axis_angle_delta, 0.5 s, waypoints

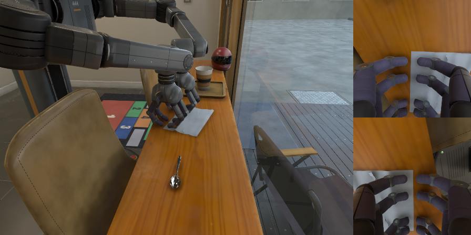R 483 -177 -3, -1 -1 -100, -95 30 0, 17, tips 22 -19 156, 22 18 156, -22 18 156, -22 -18 156. L 525 -50 -3, 0 0 -100, 95 -30 0, 19, tips 22 19 156, 22 -19 156, -22 -19 156, -22 19 156. Camera 607 -899 436, -11 87 -49, 99 11 -2

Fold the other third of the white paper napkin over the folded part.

right position: 0.0 0.0 -0.2; gripper: 0.7; thumb: 0.0 0.5 0.0; index: 0.0 -0.5 0.0; middle: 0.0 -0.5 0.0; ring: 0.0 0.5 0.0
left position: 0.0 0.0 -0.1; rotation: 0.10 0.04 -0.99 0.5; gripper: 0.7; thumb: 0.0 -0.6 0.0; index: 0.0 0.5 0.0; middle: 0.0 0.5 0.0; ring: 0.0 -0.5 0.0
